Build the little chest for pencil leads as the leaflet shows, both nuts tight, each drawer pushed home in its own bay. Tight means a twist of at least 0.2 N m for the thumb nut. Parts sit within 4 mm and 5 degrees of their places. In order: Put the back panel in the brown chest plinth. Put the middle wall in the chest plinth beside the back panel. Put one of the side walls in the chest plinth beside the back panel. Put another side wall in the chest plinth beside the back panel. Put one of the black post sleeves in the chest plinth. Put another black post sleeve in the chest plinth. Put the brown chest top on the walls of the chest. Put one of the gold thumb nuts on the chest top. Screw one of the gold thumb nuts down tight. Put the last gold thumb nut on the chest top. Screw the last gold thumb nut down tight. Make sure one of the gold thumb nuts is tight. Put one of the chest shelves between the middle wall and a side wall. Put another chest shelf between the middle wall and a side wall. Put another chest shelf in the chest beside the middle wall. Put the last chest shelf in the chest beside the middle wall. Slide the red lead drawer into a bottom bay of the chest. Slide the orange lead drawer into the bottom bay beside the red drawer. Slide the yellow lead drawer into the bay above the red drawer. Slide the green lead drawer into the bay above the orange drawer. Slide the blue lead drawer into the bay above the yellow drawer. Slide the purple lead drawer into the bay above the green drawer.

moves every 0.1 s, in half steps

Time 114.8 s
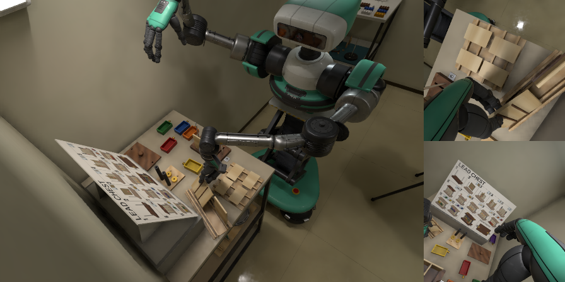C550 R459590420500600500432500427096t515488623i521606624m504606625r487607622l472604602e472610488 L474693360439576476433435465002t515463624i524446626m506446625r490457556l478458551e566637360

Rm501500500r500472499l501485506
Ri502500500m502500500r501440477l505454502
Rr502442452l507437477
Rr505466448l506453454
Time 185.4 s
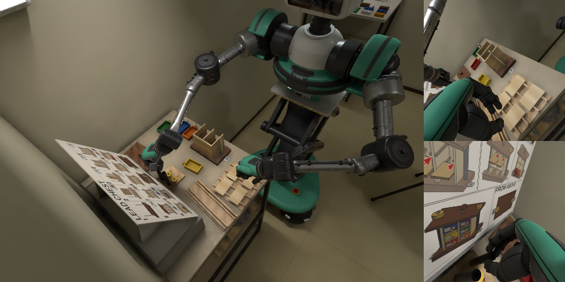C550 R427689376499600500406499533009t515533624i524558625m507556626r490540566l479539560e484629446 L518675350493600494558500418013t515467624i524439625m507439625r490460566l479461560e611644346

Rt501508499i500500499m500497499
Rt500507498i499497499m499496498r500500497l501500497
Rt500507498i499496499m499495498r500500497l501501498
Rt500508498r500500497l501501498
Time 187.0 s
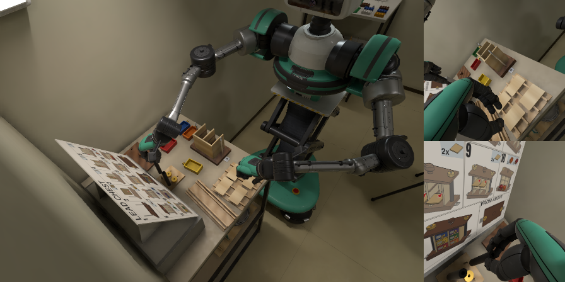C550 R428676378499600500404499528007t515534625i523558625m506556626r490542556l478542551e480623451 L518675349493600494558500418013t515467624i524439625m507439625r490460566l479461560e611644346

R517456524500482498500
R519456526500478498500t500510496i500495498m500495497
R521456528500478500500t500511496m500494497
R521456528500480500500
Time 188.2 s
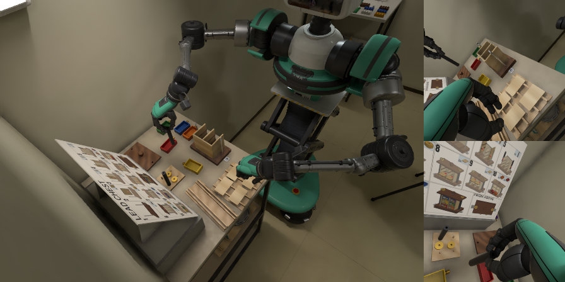C550 R444656399499600500403499478006t515535624i524557625m506556625r490543556l478542551e470615489 L518675350493600494558500418013t515467624i524439625m507439625r490460566l479461560e611645346

R533486540500476498500
R533486540500476498500
R533488540502476498500
R533490538502478498500
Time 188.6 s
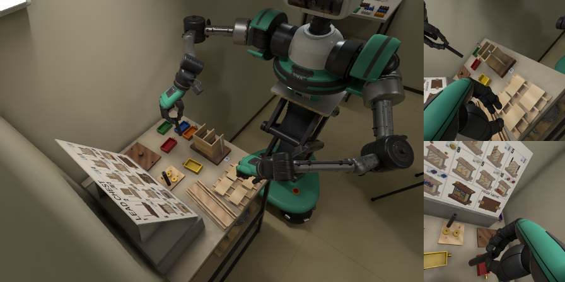C550 R451654408499600500408499460006t515535624i524557625m506556625r490543556l478542551e471615502 L518675350493600494558500418013t515467624i524439625m507439625r490460566l479461560e611645346

R533492538500478500500
R533496540500480500500
R531500543500484498500
R531504543500486498500t501510497
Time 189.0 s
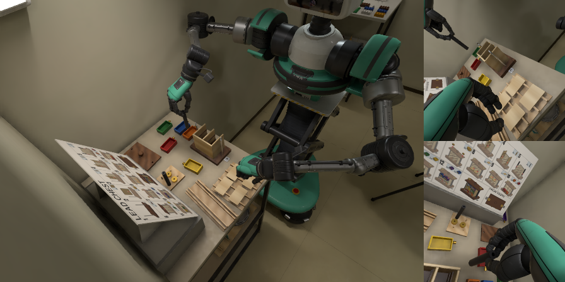C550 R458653417499600499415499448006t515535624i524557625m506556625r490543556l478542551e474617514 L518675350493600494558500418013t515467624i524439625m507439625r490460566l479461560e611645346

R531506543502486500500
R527504537502486500500
R521504528500488498500
R519504522500492498500
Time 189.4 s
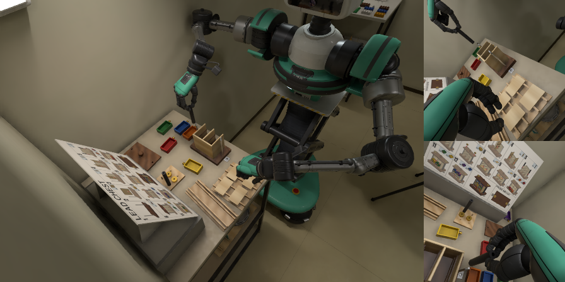C550 R464654424500600499420499440006t515535624i524557625m506555625r490543556l478542551e478618523 L518675350493600494558500418013t515467624i524439625m507439625r490460566l479461560e611644346

R514502516
R507500509502498500500
hold
hold
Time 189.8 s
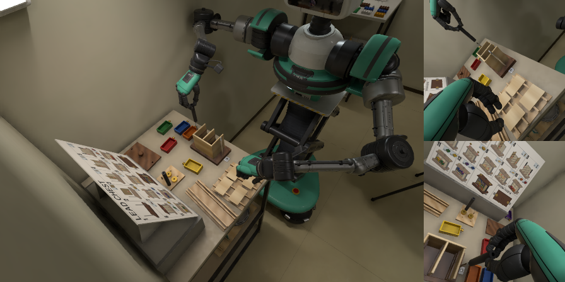C550 R465654426500600500421500439006t515535624i524557625m506555625r490543556l478542551e480618526 L518675350493600494558500418013t515467624i524439625m507439625r490460566l479461560e611644346

hold
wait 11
R502502500
R502504500498500502500
R502506498498500504500
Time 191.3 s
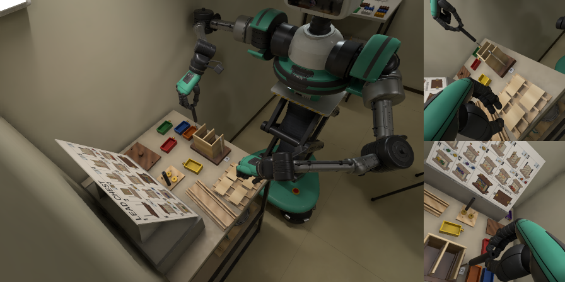C550 R465655426499600500421499439006t515535624i524557625m506555625r490543556l478542551e480618526 L518675350493600494558500418013t515467624i524439625m507439625r490460566l479461560e611644346

R500508498500500504500
R502508498
R502504500500500502500
R502502500
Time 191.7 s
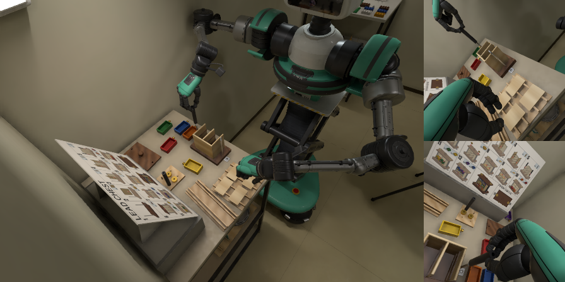C550 R466657425497600500421498439006t515535624i524557625m506555625r490543556l478542551e480619526 L518675350493600494558500418013t515467624i524439625m507439625r490460566l479461560e611644346

hold
Rt502510497i498495498
hold
hold
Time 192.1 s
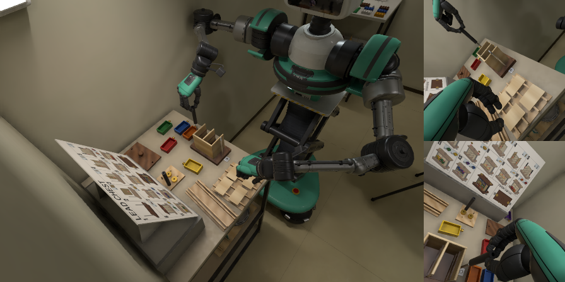C550 R466657425497600500421498439006t516535624i523557625m506555625r490543556l478542551e480619525 L518675350493600494558500418013t515467624i524439625m507439625r490460566l479461560e611644346

Rt500507498i499496499m500496498
hold
hold
hold
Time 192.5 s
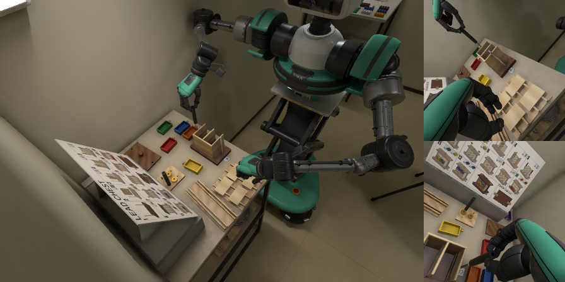C550 R466657425497600500421498439007t516534624i523558625m506555625r490543556l478542551e480619525 L518675350493600494558500418013t515467624i524439625m507439625r490460566l479461560e611644346

R496498502
R495498505500500498500
hold
hold
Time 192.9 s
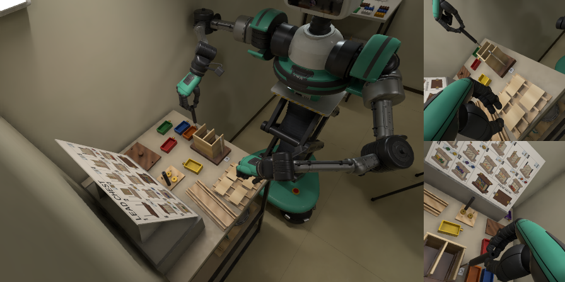C550 R465657426498600500421498439007t516534624i523558625m506555625r490543556l478542551e480619526 L518675350493600494558500418013t515467624i524439625m507439625r490460566l479461560e611644346

R500502500
R500504500
R500504500
R500504500
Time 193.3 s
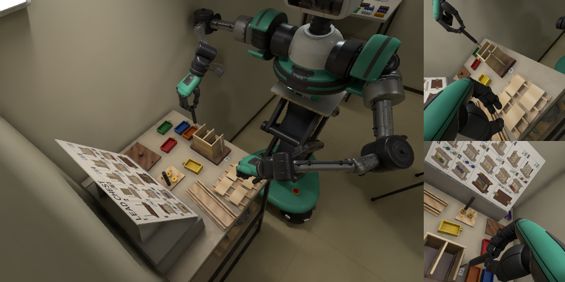C550 R465657426498600500421498439007t516534624i523558625m506555625r490543556l478542551e480619526 L518675350493600494558500418013t515467624i524439625m507439625r490460566l479461560e611644346

hold
Rt499509497
Rt499510497m500495498
Rt499511497i499495498
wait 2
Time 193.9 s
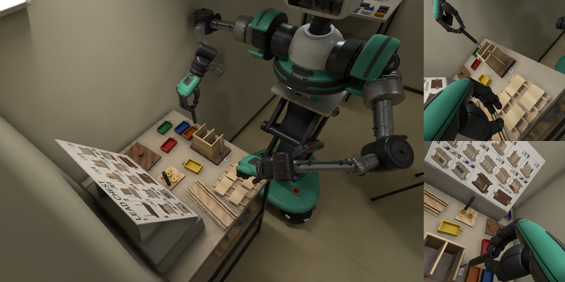C550 R465657426498600500421498439007t516534624i523557625m507555625r490543556l478542551e480619526 L518675350493600494558500418013t515467624i524439625m507439625r490460566l479461560e611644346

hold
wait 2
R502500502
R502498502
R502498500
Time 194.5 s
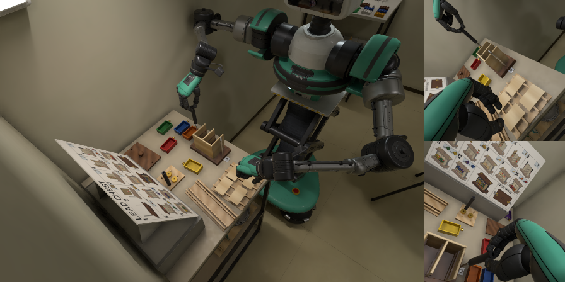C550 R465657426498600500421498439007t515534624i523558625m507555625r490543556l478542551e480619526 L518675350493600494558500418013t515467624i524439625m507439625r490460566l479461560e611645346

R500498498
R500498498
hold
R500500500
R500502500
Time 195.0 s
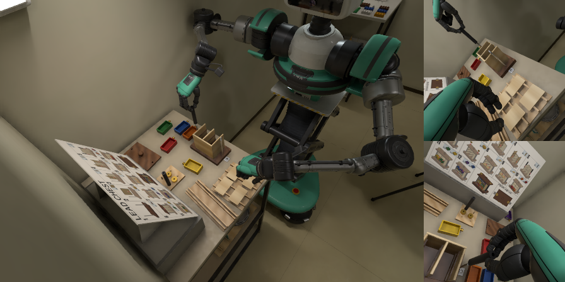C550 R465657426498600500421498439007t515534624i523558625m507555625r490543556l478542551e480619526 L518675350493600494558500418013t515467624i524439625m507439625r490460566l479461560e611644346

R500504500
R502504500
R502504500
hold
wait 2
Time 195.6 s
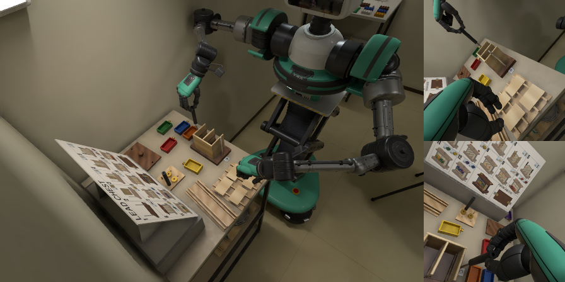C550 R465657425498600500421498439007t515534624i523557625m507555625r490543556l478542551e480619526 L518675350493600494558500418013t515467624i524439625m507439625r490460566l479461560e611644346

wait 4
R500500502
R500498502
R498498502m499494497
hold
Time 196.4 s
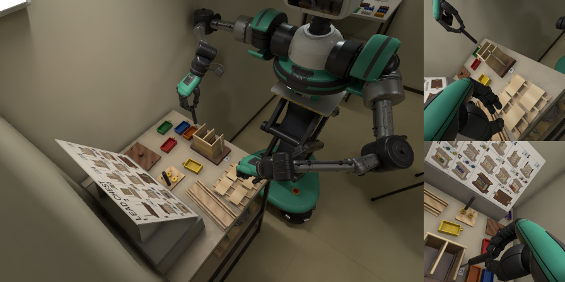C550 R465657426498600500421498439007t515534624i523557625m506555625r490543556l478542551e480619526 L518675350493600494558500418013t515467624i524439625m507439625r490460566l479461560e611645346

R500498502
hold
hold
hold
R500500500
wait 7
R500502500
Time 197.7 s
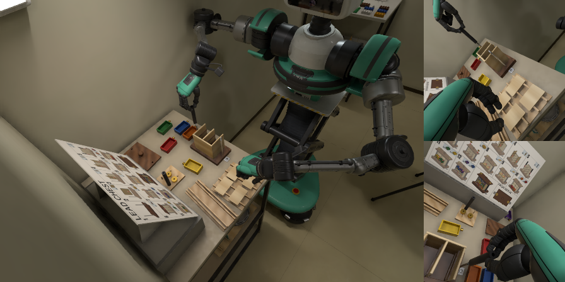C550 R465657426498600500421498439007t515535624i523557625m506555625r490543556l478542551e480619526 L518675350493600494558500418013t515467624i524439625m507439625r490460566l479461560e611644346

hold
hold
R500502500
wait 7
R500498500i500496499
R502494500
R502492500
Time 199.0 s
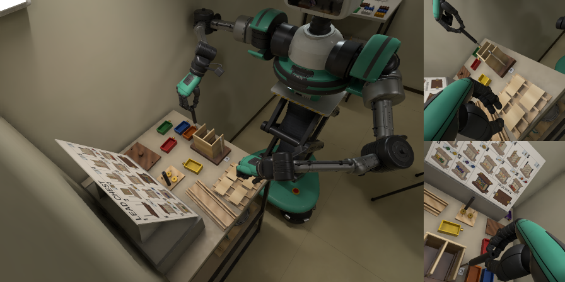C550 R465657426498600500421498439006t515535624i524558625m506555625r490543556l478542551e480619526 L518675350493600494558500418013t515467624i524439625m507439625r490460566l479461560e611645346

R502494500
R502500500
R502504502
hold
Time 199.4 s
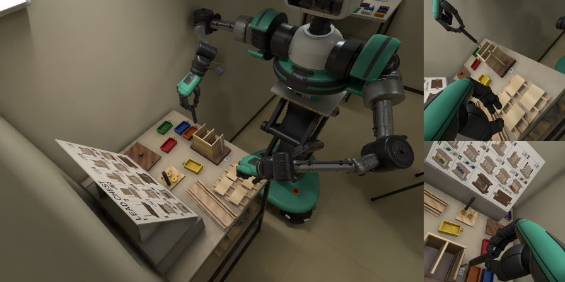C550 R465657426498600500421498439006t515535624i524557625m506555625r490543556l478542551e480619526 L518675350493600494558500418013t515467624i524439625m507439625r490460566l479461560e611644346

R500504500
R500504500
R500504500
hold
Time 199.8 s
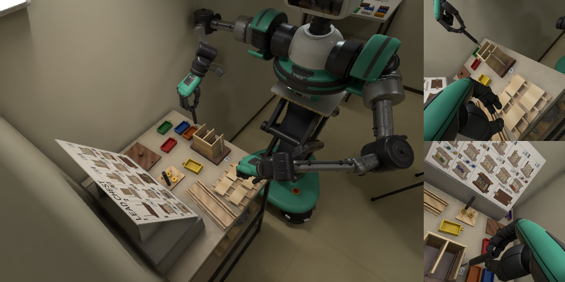C550 R465658426498600500421498439006t515535624i524557625m506555625r490543556l478542551e480619526 L518675350493600494558500418013t515467624i524439625m507439625r490460566l479461560e611644346

hold
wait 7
R500502502
R500506502
R500508500
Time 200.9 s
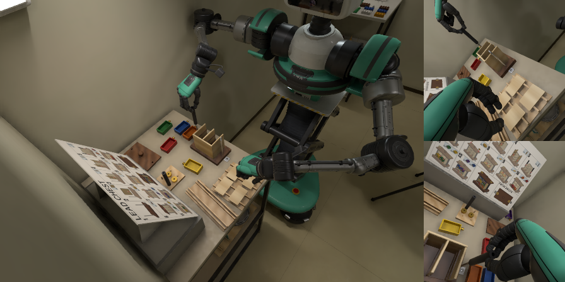C550 R465659426498600500421498439006t515535624i524557625m506555625r490543556l478542551e480619527 L518675350493600494558500418013t515467624i524439625m507439625r490460566l479461560e611644346

R502510498
R502514498
R502516500
R500518500
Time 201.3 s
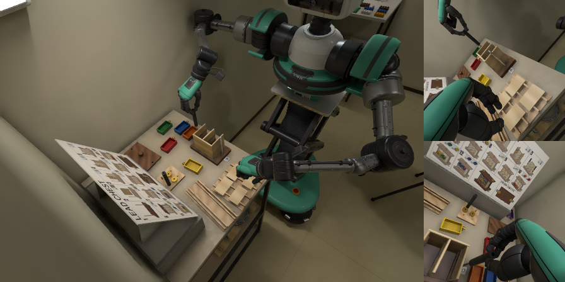C550 R466662426498600500421498439006t515535624i524557625m506555625r490543556l478542551e480620526 L518675350493600494558500418013t515467624i524439625m507439625r490460566l479461560e611644346

R500522500
R502526500
R502530500
R500530500
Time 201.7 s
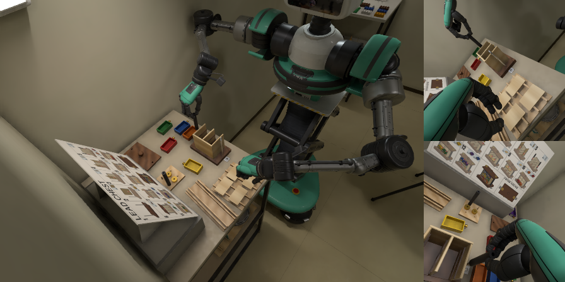C550 R466668426498600500421498439006t515535624i524557625m506555625r490543556l478542551e480621526 L518675350493600494558500418013t515467624i524439625m507439625r490460566l479461560e611644346

R500532500
R502534500
R502534500
R502532502
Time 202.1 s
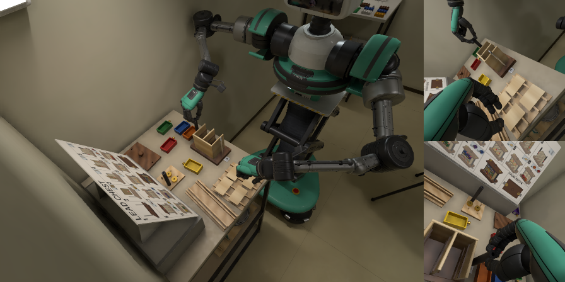C550 R466675426498600500421498439006t515535624i524558625m506555625r490543556l478542551e480622526 L518675350493600494558500418013t515467624i524439625m507439625r490460566l479461560e611644346

R500532502i498495498
R500532500
R500528498
R502524500
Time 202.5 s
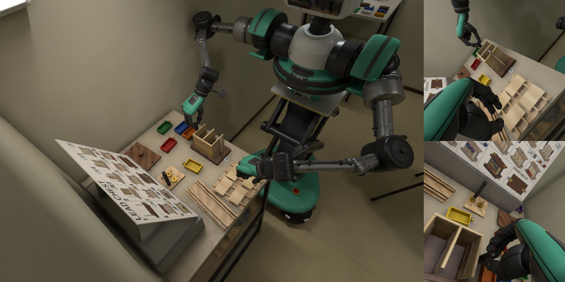C550 R466682426498600500421498439006t515535624i523558625m506556625r490543556l478542551e480623526 L518675350493600494558500418013t515467624i524439625m507439625r490460566l479461560e611644346

R502522500
R500520500
R500514500
R502510500
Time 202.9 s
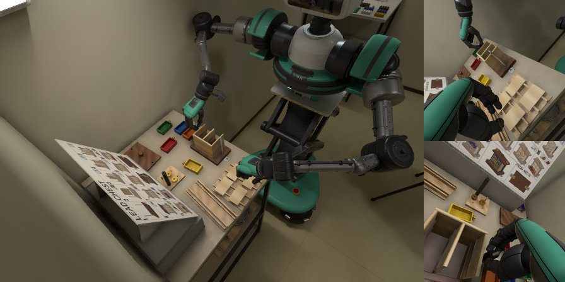C550 R465686426498600500421498439006t515535624i523558625m506555625r490543556l478542551e480624525 L518675350493600494558500418013t515467624i524439625m507439625r490460566l479461560e611644346

R502508500
R500506500
R500504500
hold
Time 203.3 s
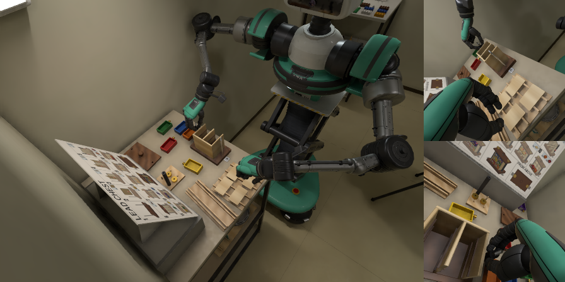C550 R466687426498600500421498439006t515535624i523558625m506555625r490543556l478542551e479624525 L518675350493600494558500418013t515467624i524439625m507439625r490460566l479461560e611644346

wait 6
R500500500t500508497i500496499m500495498
Rt500503499i500498499m500498499
Rt500499500i500501500m500501500
Rt500499500
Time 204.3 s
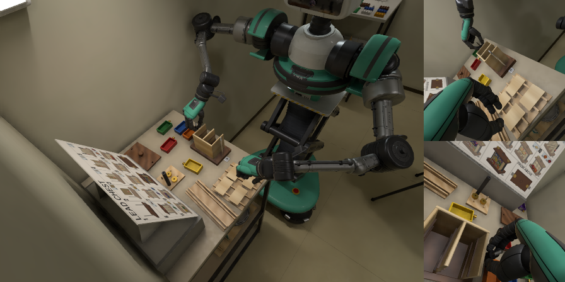C550 R465687426498600500421498439009t515533624i524559625m506556625r490543556l478542551e479624525 L518675350493600494558500418013t515467624i524439625m507439625r490460566l479461560e611644346

Rt500498500i499502500m500502500
Rt500498500i500503500m500503500
Rt500495500i500506500m500507500r500499501l500500501
Rt500496500i500506500m500508500r500498504l500498504
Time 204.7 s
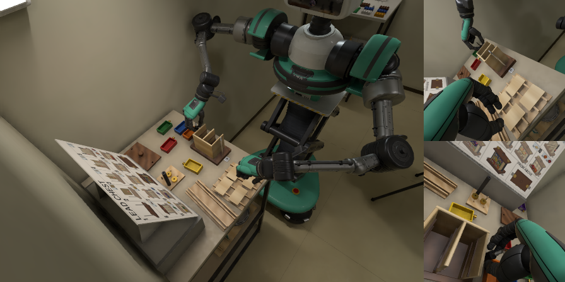C550 R465687426498600500421498439017t515530624i523563625m506562625r490542557l478542551e479624525 L518675350493600494558500418013t515467624i524439625m507439625r490460566l479461560e611644346

Ri500503500r500499503l500499503
Rm500502500r500499506l501498505
Rr500499505l500500503
Rr500500504l500500503
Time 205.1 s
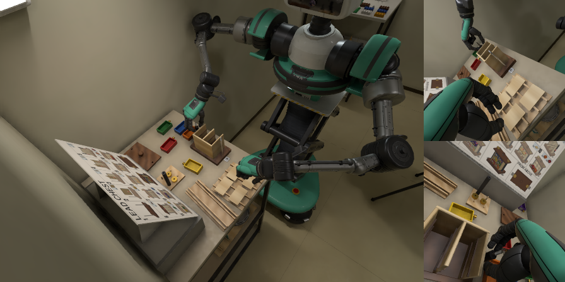C550 R465687426498600500421498439022t515528624i523565625m506565625r490541563l478540557e479624525 L518675350493600494558500418013t515467624i524439625m507439625r490460566l479461560e611644346

Rr500500502l500500502
Rr500500502
hold
R502498500l501500501
R502488500
R500474500
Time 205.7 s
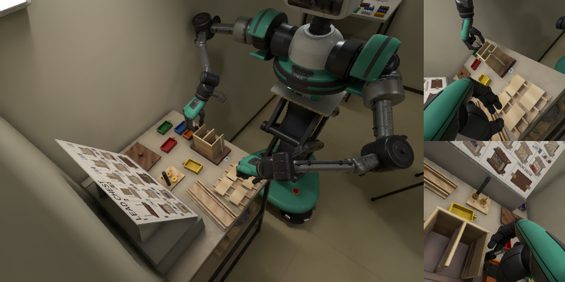C550 R466686425498600500421498439022t515528624i523565625m506565625r490541565l479540559e479624525 L518675350493600494558500418013t515467624i524439625m507439625r490460566l479461560e611644346

R500458500
R500448498
R495450491500506500500e493486489
R489458479500512500500
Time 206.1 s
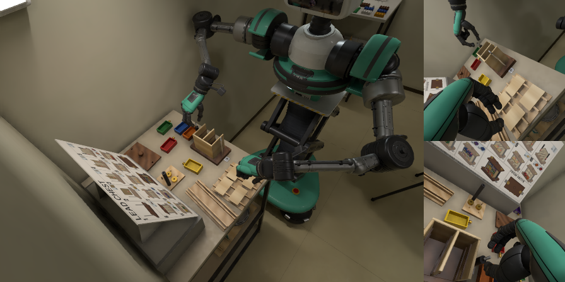C550 R465677425498600500420498440022t515528624i523565625m506565625r490541566l479540559e479622525 L518675350493600494558500418013t515467624i524439625m507439625r490460566l479461560e611644346

R480470464500520498500
R474484453500528498500
R472488447500532498500
R474488447500532498500
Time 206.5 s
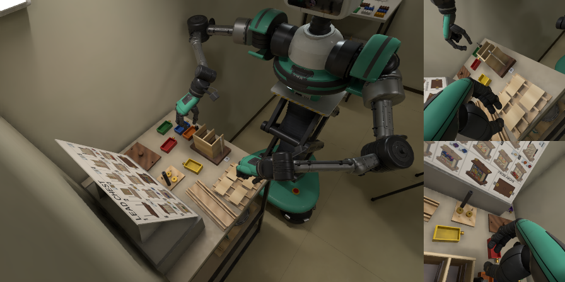C550 R460672415499600500410499457022t515528624i523565625m506565625r490541566l479540559e473621512 L518675350493600494558500418013t515467624i524439625m507439625r490460566l479461560e611644346

R474486449500530500500
R474486449500530500500
R474486449498530500500
R476488449498530500500e495490426
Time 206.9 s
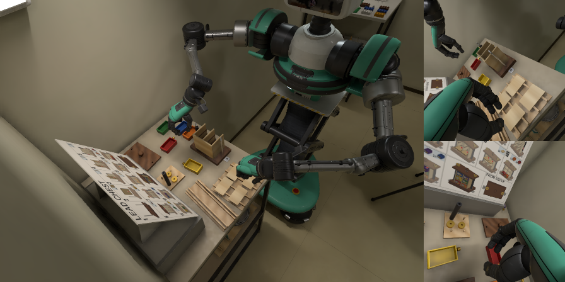C550 R454669404500600500402500479022t515528624i523565625m506565625r490541566l479540559e470620495 L518675350493600494558499418013t515467624i524439625m507439625r490460566l479461560e611644346

R474494447500530500500
R473498445500528500500
R473508445500526500500
R473512445500524500500
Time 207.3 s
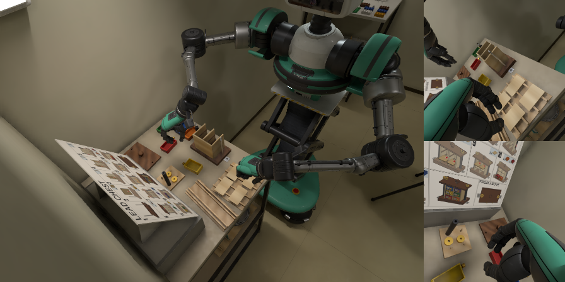C550 R448669392501600499400501500022t515528624i523565625m506565625r490541566l479540559e471620478 L518675350493600494558500418013t515467624i524439625m507439625r490460566l479461560e611644346

R473516445500522502500
R473514445498524502500
R471514445498524502500
R472514447500524502500
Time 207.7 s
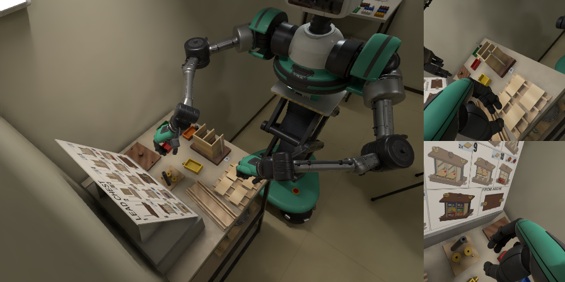C550 R442672380501600499402501518022t515528624i523565625m506565625r490541566l479540559e476621461 L518675350493600494558499418013t515467624i524439625m507439625r490460566l479461560e611644346

R472520451500520502500
R474526455498516500500
R480532468498510500500
R488536481500504502500
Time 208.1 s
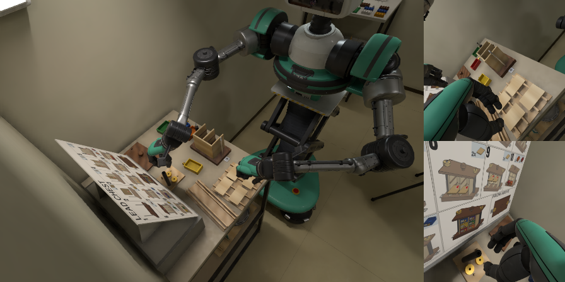C550 R437678370502600499405502531022t515528624i523565625m506565625r490541566l479540559e484624445 L518675349493600494558500418013t515467624i524439625m507439625r490460566l479461560e611644346

R491532491
R493522495498500502500
R496512497
R498504498
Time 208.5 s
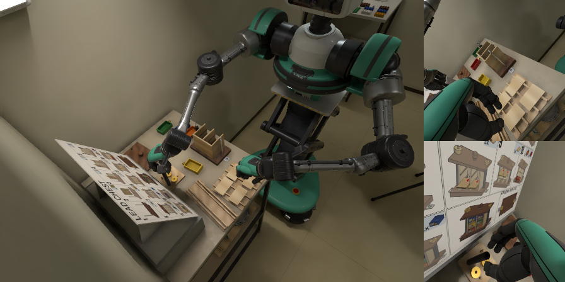C550 R436683369501600499405501531022t515528624i523565625m506565625r490541566l479540559e487626442 L518675350493600494558500418013t515467624i524439625m507439625r490460566l479461560e611644346

hold
hold
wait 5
R500502502
R500506502
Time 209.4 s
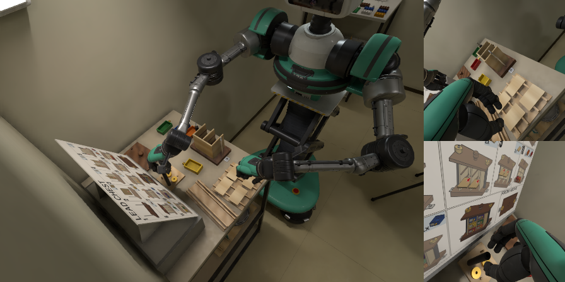C550 R436683369500600499405501531022t515528624i523565625m506565625r490541566l479540559e487626442 L518675350493600494558500418013t515467624i524439625m507439625r490460566l479461560e611644346

R500508500
R498510500
R498512500
R500514500
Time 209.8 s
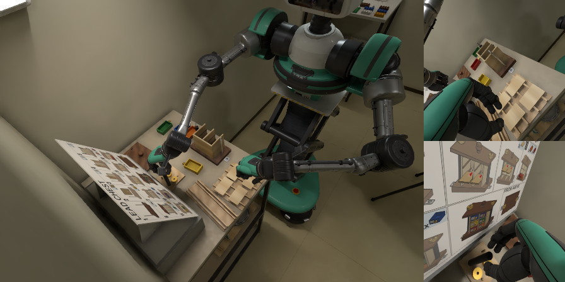C550 R435686369500600499405501531022t515528624i523565625m506565625r490541566l479540559e488627442 L518675349493600494558500418013t515467624i524439625m507439625r490460566l479461560e611644346

R500512502
R500510502
R502506500
R502504500
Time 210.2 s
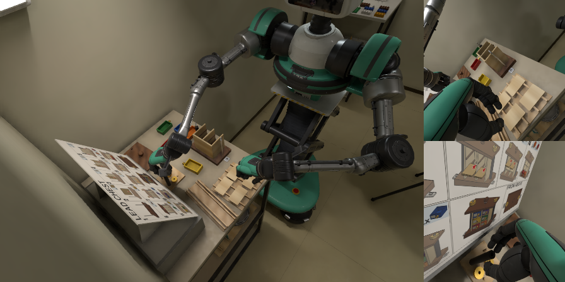C550 R435688369500600499405501531022t515528624i523565625m506565625r490541566l479540559e488629442 L518675350493600494558500418013t515467624i524439625m507439625r490460566l479461560e611644346

hold
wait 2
Rt500505500i500497500m500495500
hold
Rt500505500i500496500m500495500
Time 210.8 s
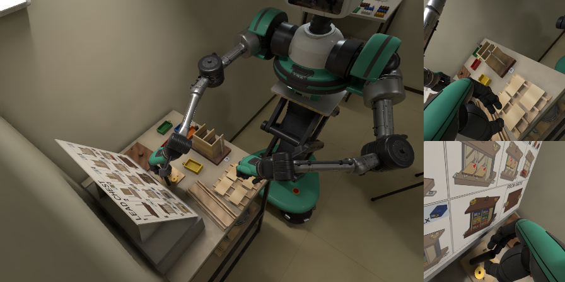C550 R435688369500600499405501531016t515531624i523563625m506562625r490541566l479540559e488629442 L518675350493600494558500418013t515467624i524439625m507439625r490460566l479461560e611644346

Rt500504500i500496500m500495500
Rt500504500m500495500
Rt500504500i500496500m500495500
Rt500499500i500496501m500500499
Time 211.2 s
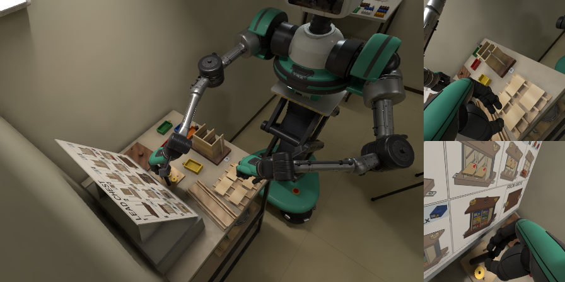C550 R435688369500600499405501531009t515534625i523559625m506557626r490541566l479540559e488629442 L518675350493600494558500418013t515467624i524439625m507439625r490460566l479461560e611644346

Rt501505499i500499500m500498499
Rt501510497i499498499m500496498r500500498l500500499
Rt501512496i499498498m500495498r500500497l500500497
Rt500508497m500496498
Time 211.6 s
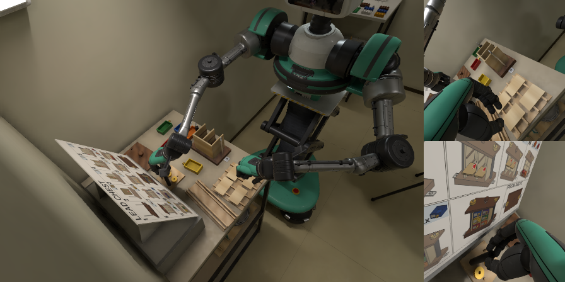C550 R435688369500600499405501531007t515536624i523559626m506557626r490541564l479540558e488629442 L518675349493600494558500418013t515467624i524439625m507439625r490460566l479461560e611644346

R500498500r500500497
R500494500r500500497l501501498
R500488500l501501498
R502480500t500508498r500500497l500501498
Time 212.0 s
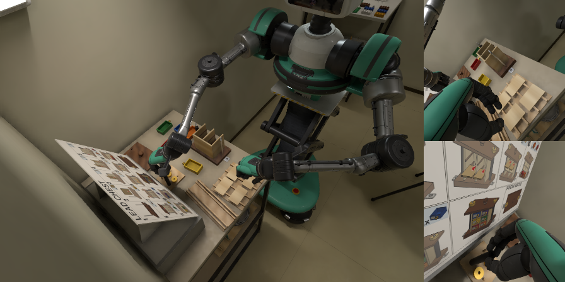C550 R435687369500600499405501531007t515535624i523559625m506557625r490541561l479540555e488628442 L518675349493600494558500418013t515467624i524439625m507439625r490460566l479461560e611644346

R502470500i500496499l500500498
R502460502r500501497l500500498
R504454503500494500500m499495498l500501498
R511454507500488500500t500509497
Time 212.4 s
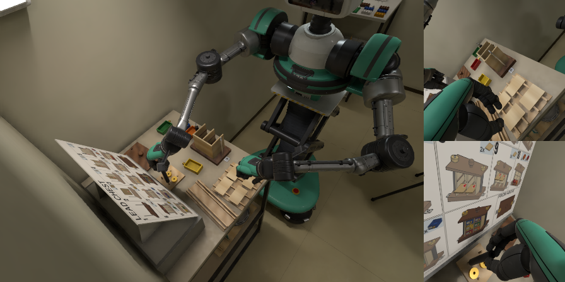C550 R436679369500600499404500529007t515536624i524559625m506557625r490541558l479541552e486624444 L518675349493600494558500418013t515467624i524439625m507439625r490460566l479461560e611644346

R520456512500482500500r500501499l500501499
R526458515500478498500i499496498
R528460515500476498500r499501499l500500499
R530464517500474500500t500510497i499495498r499501499
